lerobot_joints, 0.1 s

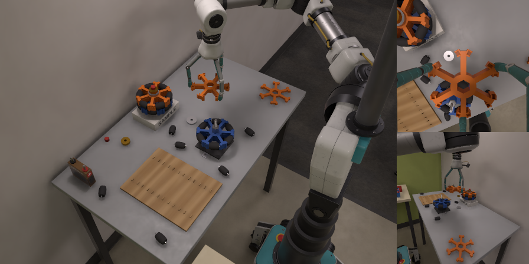R joints 111 44 -98 96 -78 93 21, 531 -152 1004, 1 0 -100, -86 -51 -1, 131, tips 0 -70 200, 62 36 200, -64 37 200. Torso joints 305. Base. Camera 15 735 1931, 35 -55 -76, -84 -54 0
{"j1.pos": 110.9, "j2.pos": 43.8, "j3.pos": -97.8, "j4.pos": 95.8, "j5.pos": -78.5, "j6.pos": 92.6, "j7.pos": 20.8, "grip.pos": 75, "thumb_x.pos": 0.0, "thumb_y.pos": -69.9, "thumb_z.pos": 199.7, "index_x.pos": 62.0, "index_y.pos": 36.2, "index_z.pos": 199.8, "middle_x.pos": -64.2, "middle_y.pos": 37.2, "middle_z.pos": 199.9, "t1.pos": 304.7, "forward.pos": 0.0, "left.pos": 0.0, "turn_left.pos": 0.0}

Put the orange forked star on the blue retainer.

{"j1.pos": 114.8, "j2.pos": 39.6, "j3.pos": -95.0, "j4.pos": 100.0, "j5.pos": -73.6, "j6.pos": 95.6, "j7.pos": 20.3, "grip.pos": 66, "thumb_x.pos": 0.0, "thumb_y.pos": -58.7, "thumb_z.pos": 200.7, "index_x.pos": 46.8, "index_y.pos": 27.2, "index_z.pos": 200.6, "middle_x.pos": -49.2, "middle_y.pos": 28.7, "middle_z.pos": 201.6, "t1.pos": 303.1, "forward.pos": 0.0, "left.pos": 0.0, "turn_left.pos": 0.0}
